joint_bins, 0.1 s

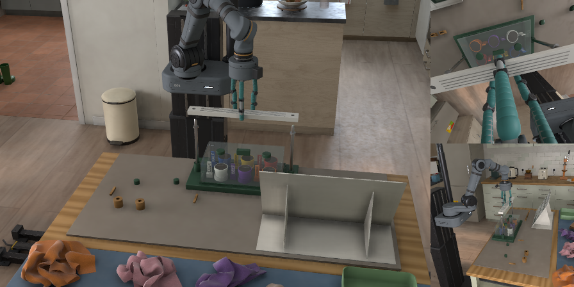R joints -13 -35 17 101 -20 73 -2, 441 290 287, 0 0 -100, 50 -86 0, 57. Torso joints 879. Base. Camera 2205 544 1141, -86 -17 -48, -19 98 -2

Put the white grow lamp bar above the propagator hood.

128 127 129 130 129 124 130 95 128 128 128 128
